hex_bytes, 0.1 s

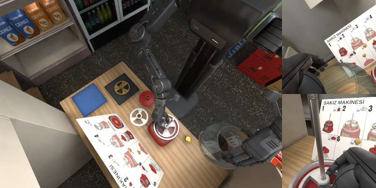R 118 669 120, 49 74 -47, -69 0 -73, 8, tips 14 24 104, 13 52 105, 6 38 53, -9 36 47, -18 35 43. L 276 429 27, -9 99 10, 72 0 69, 81, tips 12 14 102, 18 -94 101, 4 -93 105, -11 -89 103, -24 -87 87. Base. Camera 1667, -1 92 40, 100 1 0

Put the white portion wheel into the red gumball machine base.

800800800800800800FFF800800800800800800800800800800800800800800800800800800800800800031800800800800800800800800800800800800800800800800800800
